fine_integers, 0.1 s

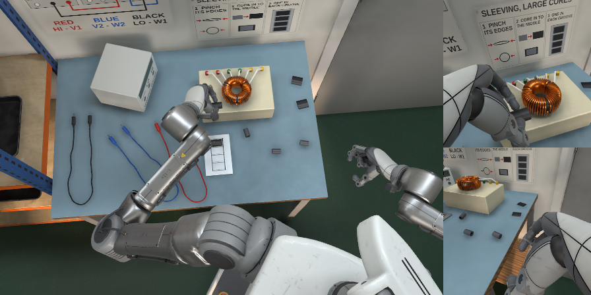R 458 21 92, -34 47 -82, 81 58 0, 27, tips 15 21 122, 17 81 123, 7 47 80, -11 43 71. L 429 473 165, 26 -37 -89, -81 -58 0, 6, tips 17 -35 123, 18 -66 124, 7 -47 79, -11 -44 70. Base. Camera -11 197 1382, 26 16 -95, 46 -89 -2
45777,2124,9168,-11702,-22890,-3743,2679,1484,2080,12170,1667,8063,12314,695,4695,7994,-1085,4329,7129,42947,47294,16474,25457,-13139,6102,565,1699,-3464,12281,1822,-6635,12424,694,-4663,7882,-1065,-4393,6969,0,0,0

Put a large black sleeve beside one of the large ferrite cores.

45762,2051,9185,-11691,-22884,-3766,2662,1448,2067,12164,1624,7993,12330,696,4696,8003,-1087,4313,7078,42932,47203,16523,25463,-13145,6110,377,1715,-3601,12182,1833,-6470,12347,688,-4681,7914,-1064,-4392,6979,-357,-2310,731
